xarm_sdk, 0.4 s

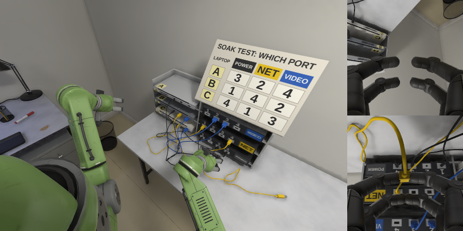R 545 45 930, 76 -23 -61, 28 96 -1, 9, tips 19 -13 130, 18 12 131, -18 5 129, -18 -5 129. L 497 523 1108, 71 25 -66, -34 94 0, 16, tips 19 16 131, 18 -16 131, -18 -16 131, -18 16 131. Base. Head 25 41. Camera 109 38 1536, 68 31 -66, 42 -91 0
right.set_servo_cartesian([544.7, 44.9, 930.0, -179.4, 52.2, 164.0])
right.set_gripper_position(62)
right.move_thumb(18.5, -12.9, 130.3)
right.move_index(18.4, 12.4, 130.5)
right.move_middle(-18.4, 4.9, 128.9)
right.move_ring(-18.4, -5.3, 129.2)
left.set_servo_cartesian([497.5, 523.4, 1108.4, -179.7, 48.4, -160.0])
left.set_gripper_position(109)
left.move_thumb(18.8, 16.1, 130.8)
left.move_index(18.4, -16.0, 130.8)
left.move_middle(-18.4, -15.5, 130.5)
left.move_ring(-18.4, 15.8, 130.8)
base.move(0.0, 0.0, 0.0)
head.move(24.9, 41.3)

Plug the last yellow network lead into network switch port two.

right.set_servo_cartesian([588.1, 51.6, 897.1, -179.6, 53.6, 164.7])
right.set_gripper_position(0)
right.move_thumb(18.9, 4.9, 118.2)
right.move_index(18.4, -14.8, 110.4)
right.move_middle(-18.4, -17.9, 110.9)
right.move_ring(-18.4, 17.7, 110.3)
left.set_servo_cartesian([497.6, 523.0, 1108.5, -179.7, 48.5, -160.1])
left.set_gripper_position(108)
left.move_thumb(18.8, 16.6, 130.8)
left.move_index(18.4, -16.3, 130.8)
left.move_middle(-18.4, -15.3, 130.2)
left.move_ring(-18.4, 15.0, 130.5)
head.move(24.8, 41.3)
